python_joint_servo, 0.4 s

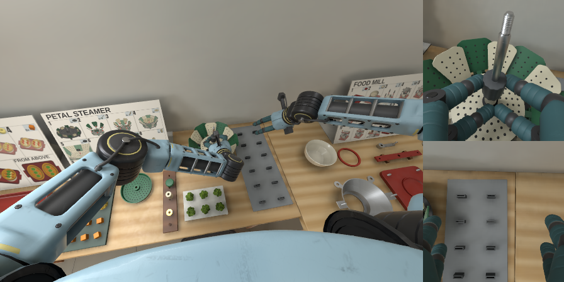R joints 98 72 -123 114 -121 48 -37, 495 -320 174, 42 2 -91, 4 -100 0, 112, tips 18 -66 131, 19 65 131, -19 65 132, -19 -65 131. L joints 67 -12 -122 72 -161 81 38, 500 -84 105, 82 9 -56, 17 -98 10, 17, tips 19 17 131, 19 -16 130, -19 -5 127, -19 8 127. Torso joints 839. Base. Head -9 57. Camera 122 -13 706, 53 -8 -84, -15 -99 0
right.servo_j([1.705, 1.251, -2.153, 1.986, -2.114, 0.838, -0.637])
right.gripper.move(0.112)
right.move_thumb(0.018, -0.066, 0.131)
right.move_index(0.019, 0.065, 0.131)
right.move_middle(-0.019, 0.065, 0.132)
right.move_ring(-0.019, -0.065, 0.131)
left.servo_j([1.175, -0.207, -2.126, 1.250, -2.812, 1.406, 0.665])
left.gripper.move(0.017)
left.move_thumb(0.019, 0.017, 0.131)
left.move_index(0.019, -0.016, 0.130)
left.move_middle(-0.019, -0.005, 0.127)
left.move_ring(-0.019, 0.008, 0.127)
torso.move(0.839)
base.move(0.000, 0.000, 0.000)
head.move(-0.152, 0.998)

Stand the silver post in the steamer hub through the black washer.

right.move_index(0.019, 0.066, 0.132)
right.move_middle(-0.019, 0.066, 0.131)
right.move_ring(-0.019, -0.066, 0.132)
left.servo_j([1.178, -0.205, -2.123, 1.253, -2.809, 1.405, 0.663])
left.gripper.move(0.027)
left.move_thumb(0.019, 0.024, 0.131)
left.move_index(0.019, -0.023, 0.131)
left.move_middle(-0.019, -0.014, 0.127)
left.move_ring(-0.019, 0.015, 0.128)
head.move(-0.150, 0.998)
